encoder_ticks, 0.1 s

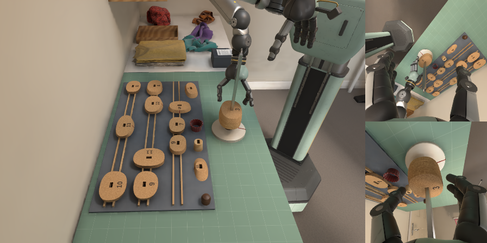R joints 114 53 -121 135 -54 -17 49, 475 -168 948, 38 22 -90, -46 89 3, 88, tips 0 -53 145, 23 49 146, 0 53 146, -23 78 145. L joints 149 -4 -131 74 -69 68 -32, 530 12 1257, -1 0 -100, 98 -17 0, 126, tips 0 76 145, 23 -74 147, 0 -74 147, -23 -74 147. Torso joints 726. Base. Camera 1230 242 1575, -55 -50 -67, -68 74 0
3343,2650,670,3582,1436,1850,2601,88,0,-53,145,23,49,146,0,53,146,-23,78,145,3749,2008,555,2894,1263,2827,1683,126,0,76,145,23,-74,147,0,-74,147,-23,-74,147,726,0,0,2048

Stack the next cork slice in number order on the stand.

3386,2647,682,3599,1365,1936,2645,104,0,-63,145,23,60,146,0,59,146,-23,94,136,3748,2007,555,2893,1263,2827,1682,126,0,76,145,23,-74,147,0,-74,147,-23,-74,147,726,0,0,2048
